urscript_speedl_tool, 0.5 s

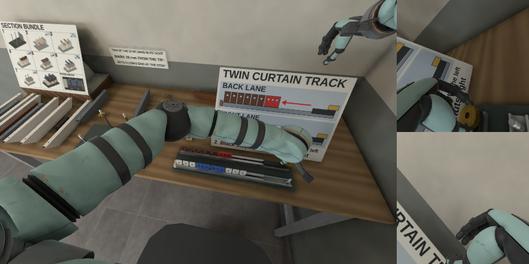R 337 210 424, 2 98 20, 10 -21 97, 26, tips 13 20 105, 18 58 106, 4 59 105. L 300 495 255, 0 100 -1, -83 -1 -55, 10, tips 1 -23 105, 23 -54 106, 6 -38 58. Base. Head 12 46. Camera 549, -2 78 62, 100 2 0

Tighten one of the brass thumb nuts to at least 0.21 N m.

speedl(in_tool([0.000, 0.000, 0.000, 0.00, 0.00, 0.00]), a=5) # right
rq_move(173) # right
set_thumb([0.000, 0.000, 0.000]) # right
set_index([0.000, 0.000, 0.000]) # right
set_middle([0.000, 0.000, 0.000]) # right
speedl(in_tool([0.000, 0.000, 0.000, 0.00, 0.00, 0.00]), a=5) # left
rq_move(221) # left
set_thumb([-0.015, 0.027, 0.001]) # left
set_index([0.013, -0.026, 0.005]) # left
set_middle([0.000, 0.000, 0.000]) # left
set_base([0.000, 0.000, 0.000])
set_head([0.00, 0.00])
